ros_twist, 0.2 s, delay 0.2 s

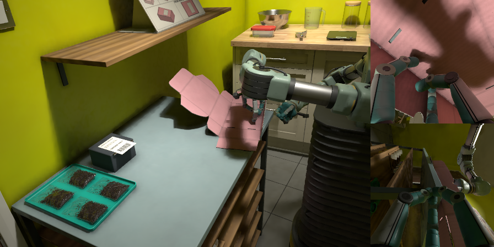R 393 -123 752, 8 98 17, 35 -18 92, 0, tips 0 -5 146, 6 3 146, -4 3 147. L 488 39 823, 1 1 -100, 100 0 1, 49, tips 0 -22 116, 31 -18 146, -34 -20 148. Base. Camera 166 1142 1413, 45 -75 -48, -88 -47 -8

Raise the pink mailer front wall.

right_twist: {linear: {x: 0.167, y: 0.010, z: 0.001}, angular: {x: -0.03, y: -0.64, z: -0.03}}
right_gripper: {position: 0.049}
right_thumb: {thumb_x: 0.000, thumb_y: 0.000, thumb_z: 0.000}
right_index: {index_x: 0.000, index_y: 0.000, index_z: 0.000}
right_middle: {middle_x: 0.000, middle_y: 0.000, middle_z: 0.000}
left_twist: {linear: {x: -0.055, y: -0.006, z: 0.001}, angular: {x: 0.00, y: 0.00, z: 0.00}}
left_gripper: {position: 0.048}
left_thumb: {thumb_x: 0.000, thumb_y: 0.001, thumb_z: 0.010}
left_index: {index_x: 0.000, index_y: 0.000, index_z: 0.000}
left_middle: {middle_x: 0.000, middle_y: 0.000, middle_z: 0.000}
cmd_vel: {linear: {x: 0.000, y: 0.000}, angular: {z: 0.00}}
